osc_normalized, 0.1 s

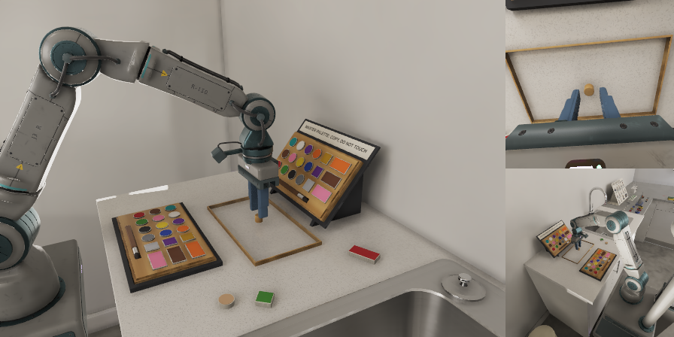R 572 -105 43, 0 0 -100, -2 100 0, 32. Base. Camera 248 -815 447, 38 85 -36, 91 -42 -4

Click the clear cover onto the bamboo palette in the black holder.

[0.004, -0.005, -0.026, 0.000, 0.000, 0.000, 0.42, 0.000, 0.000, 0.000]
